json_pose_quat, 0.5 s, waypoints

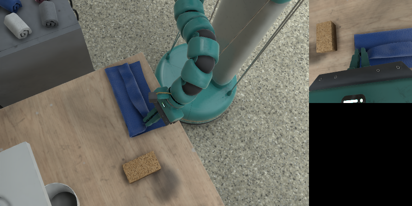R 530 314 42, 61 2 -79, 4 -100 1, 6. Camera 675 536 938, -20 -28 -94, -89 44 6
{"arm": {"position": [0.530, 0.314, 0.042], "rotation": [0.003, -0.946, -0.018, -0.324], "gripper": 0.006}}

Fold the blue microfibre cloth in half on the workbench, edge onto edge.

{"arm": {"position": [0.525, 0.316, 0.032], "gripper": 0.035}}
